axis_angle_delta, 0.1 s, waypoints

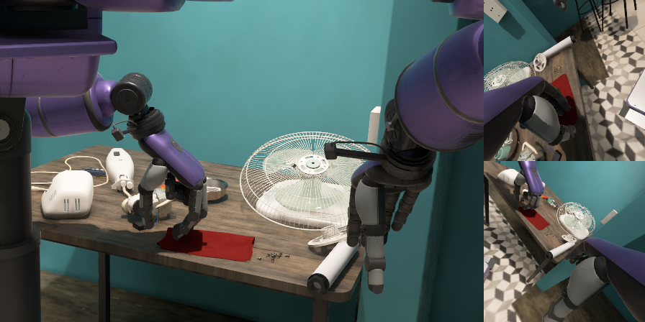R 657 -106 912, 0 0 -100, 42 91 0, 168, tips 26 -19 216, 37 182 218, 7 183 219, -22 184 213, -49 181 180. L 421 405 812, -17 18 -97, -91 35 22, 47, tips 26 -45 218, 41 -118 220, 11 -118 219, -17 -70 116, -37 -69 104. Camera -40 -1032 1406, 40 87 -27, 91 -41 5

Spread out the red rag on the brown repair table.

right position: -0.1 0.0 -0.1; rotation: -0.48 0.70 0.53 0.2; thumb: 0.0 0.0 0.0; index: 0.0 0.0 0.0; middle: 0.0 0.0 0.0; ring: 0.0 0.0 0.0; little: 0.0 0.0 0.0
left position: 10.6 -3.5 -0.1; rotation: -0.63 -0.47 -0.61 8.6; gripper: 4.7; thumb: 0.0 -0.1 0.0; index: 0.0 0.0 0.0; middle: 0.0 0.0 0.0; ring: 0.0 0.0 0.0; little: 0.0 0.0 0.0
